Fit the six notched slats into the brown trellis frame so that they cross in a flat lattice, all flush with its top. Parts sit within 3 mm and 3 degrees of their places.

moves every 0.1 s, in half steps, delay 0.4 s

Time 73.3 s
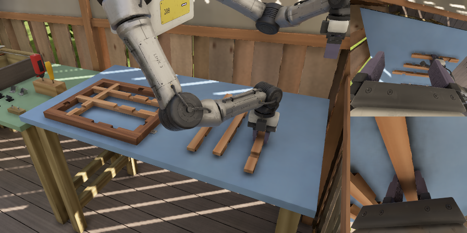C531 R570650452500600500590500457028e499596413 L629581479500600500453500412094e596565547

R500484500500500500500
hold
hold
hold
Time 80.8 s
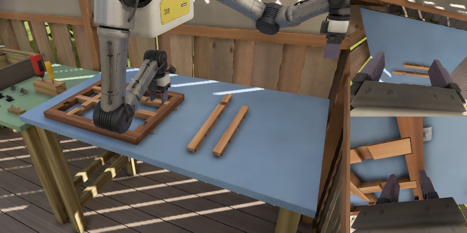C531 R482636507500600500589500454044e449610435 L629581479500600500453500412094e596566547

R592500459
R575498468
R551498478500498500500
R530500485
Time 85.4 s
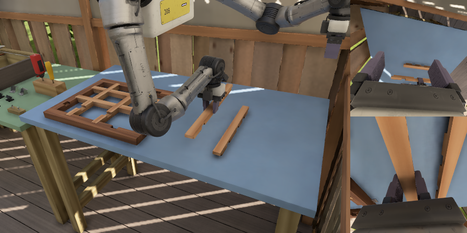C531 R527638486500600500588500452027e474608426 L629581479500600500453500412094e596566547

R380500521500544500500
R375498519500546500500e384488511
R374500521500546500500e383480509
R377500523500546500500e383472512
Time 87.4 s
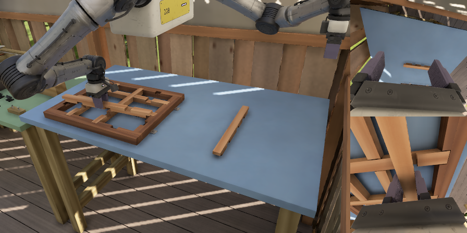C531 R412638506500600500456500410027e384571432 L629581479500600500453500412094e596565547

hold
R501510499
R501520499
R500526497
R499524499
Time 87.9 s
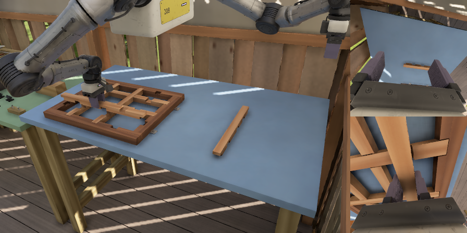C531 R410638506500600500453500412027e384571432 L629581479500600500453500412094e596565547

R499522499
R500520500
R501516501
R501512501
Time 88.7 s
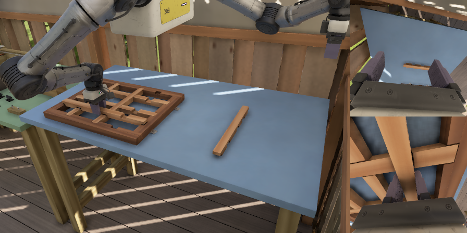C531 R410646506500600500453500412027e386574433 L629581479500600500453500412094e596565547

R500506500
hold
hold
R500504500500500500517
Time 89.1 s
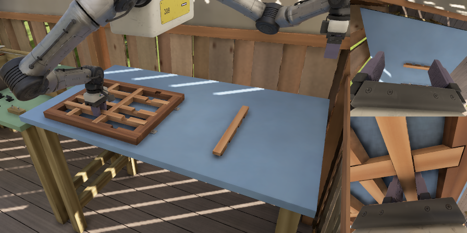C531 R410649506500600500453500412027e386574433 L629581479500600500453500412094e596565547

hold
hold
hold
hold
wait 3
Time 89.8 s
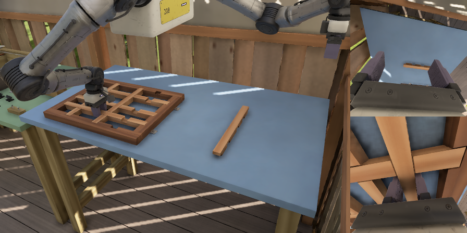C531 R410649506500600500453500412030e386575433 L629581479500600500453500412094e596565547

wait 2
R500492500
R500480500
R501464501e493490493
R504452501500498500500e493488493
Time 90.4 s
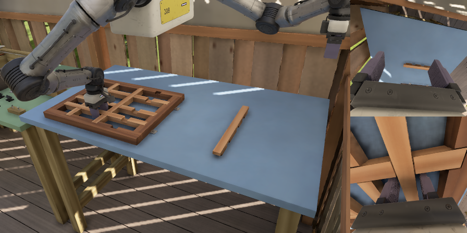C531 R410650506501600500453500412044e387575433 L629581479500600500453500412094e596565547

R518450496500494500500e496492490
R537454489500488500500
R560470481499478499500
R581484476499470499500
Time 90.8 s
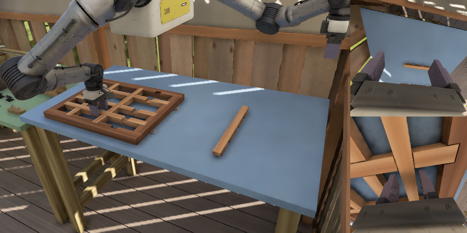C531 R411643506500600500454500411044e385573432 L629581479500600500453500412094e596565547

R603494471500466500500e541548490
R616500467500462500500e555560490
R619502464500458500500e564564490
R618500465500456500500e569562493
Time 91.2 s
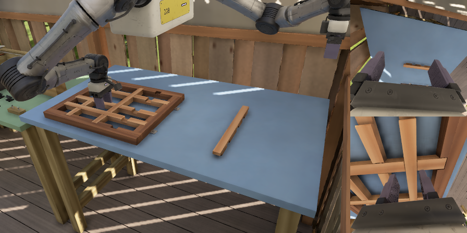C531 R422636503501600500468500405044e387575430 L629581479500600500453500412094e596565547

R619500467500456500500e581564493
R623502465500458500500e591562492
R620504465500458500500e596558489
R618504465500458500500e602552486
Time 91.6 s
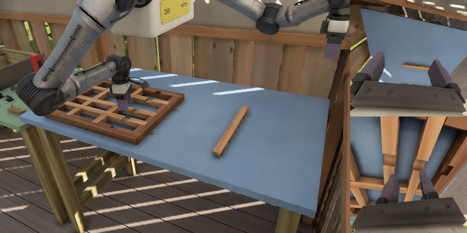C531 R447636495500600501498501400044e400588428 L629581479500600500453500412094e596566547

R616502467499458499500e606544485
R618500468499458499500e612536482
R618500468500458500500
R619500467500458500500
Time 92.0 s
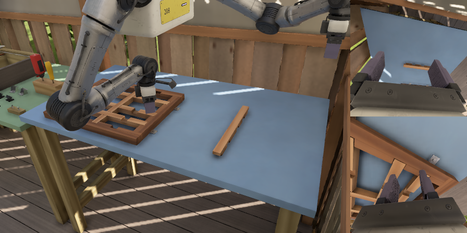C531 R473636488500600501529501404044e421601426 L629581479500600500453500412094e596566547

R619500467500458500500
R619502467500458500500
R616502467500460500500
R610500467500462500500
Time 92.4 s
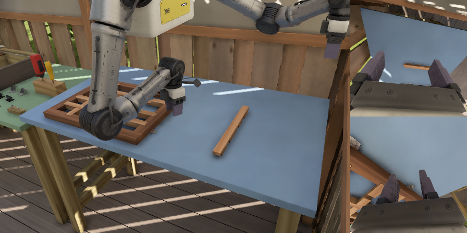C531 R498636481500600500557500418044e445607421 L629581479500600500453500412094e596565547

R593498472500466500500
R576498478499472499500
R551500486500482500500
R528500492500490500500
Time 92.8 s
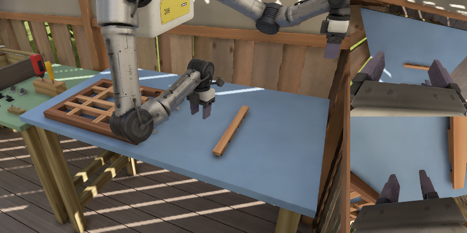C531 R523636474499600500579501439044e468606416 L629581479500600500453500412094e596565547

R511500497
R503500500501498499500
hold
hold
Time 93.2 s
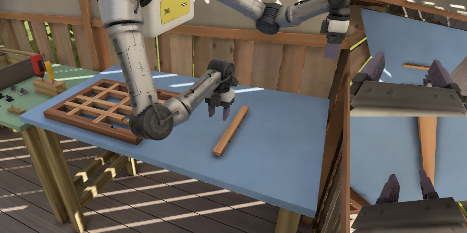C531 R535636471499600500588501452044e478603414 L629581479500600500453500412094e596565547

R509504494
R520508489
R533514482
R540522478
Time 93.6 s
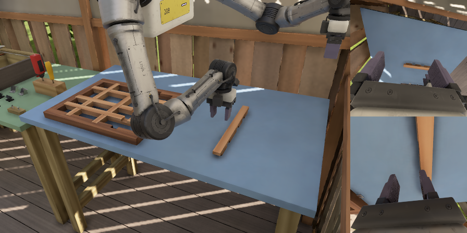C531 R536636471500600501588500453044e478603414 L629581479500600500453500412094e596565547

R538528482
R528530489
R514534494
R503536497
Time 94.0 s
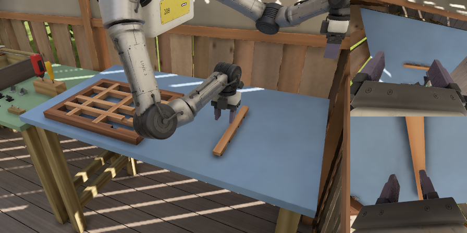C531 R542639467500600500588501453044e481602413 L629581479500600500453500412094e596565547

R499532499
R499526499499500499460
R500518500499500499460
R499512501500500500460
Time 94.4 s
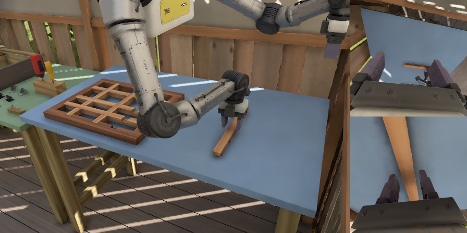C531 R546647466500600501588501453044e482602414 L629581479500600500453500412094e596565547

hold
R500502500500500500460
hold
hold
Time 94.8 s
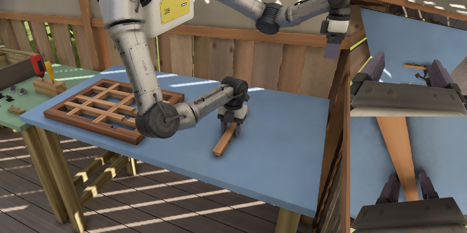C531 R546651466500600500588500453040e482603414 L629581479500600500453500412094e596565547

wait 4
R501488499
R501474499
R500454500
R499442501
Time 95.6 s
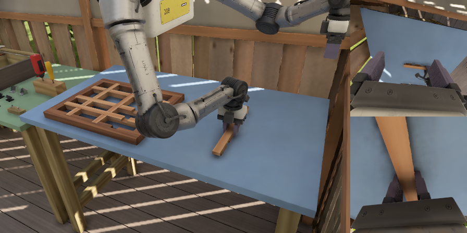C531 R546651466500600500588500453027e482603414 L629581479500600500453500412094e596565547

R501450501
R501466501
R501482501
hold
